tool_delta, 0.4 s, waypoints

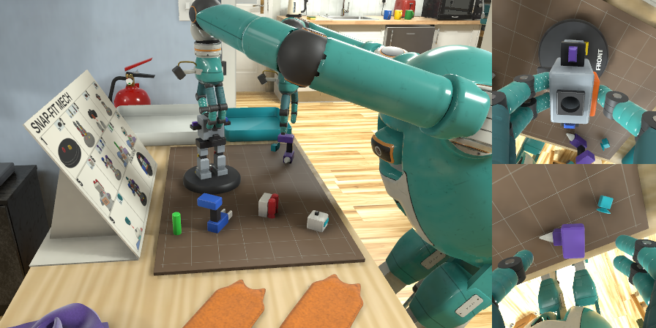R 115 359 1086, 1 100 0, 25 0 97, 82, tips 0 -50 145, 12 49 147, -12 48 147. L -82 303 940, 0 100 -1, -45 1 89, 37, tips 0 28 145, 12 -27 147, -12 -27 147. Base. Camera 1302, 0 41 91, 100 -1 0

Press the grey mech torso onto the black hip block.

R500500500500500500501t500500500i500500500m500500500 L500500506500500500485t500469487i500525491m500527490
